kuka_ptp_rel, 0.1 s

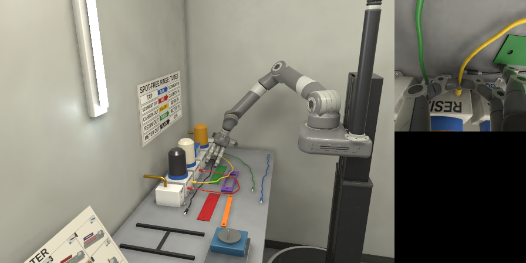R joints 63 70 43 96 -83 25 -77, 645 -276 830, 38 3 -92, -6 100 1, 0, tips 0 -14 157, 30 94 176, 0 9 159, -30 96 175. Torso joints 866. Base. Camera 229 1478 1570, 27 -91 -30, -96 -28 -3

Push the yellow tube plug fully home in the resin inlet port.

PTP_REL {A1 0.86, A2 -2.02, A3 0.91, A4 1.68, A5 1.44, A6 1.59, A7 -1.49}
GRIP(0.5)
SET_thumb({thumb_x 0.0, thumb_y -8.1, thumb_z 3.6})
SET_index({index_x 0.0, index_y 8.4, index_z -5.2})
SET_middle({middle_x 0.0, middle_y 12.5, middle_z 6.1})
SET_ring({ring_x 0.0, ring_y 6.3, ring_z -3.6})
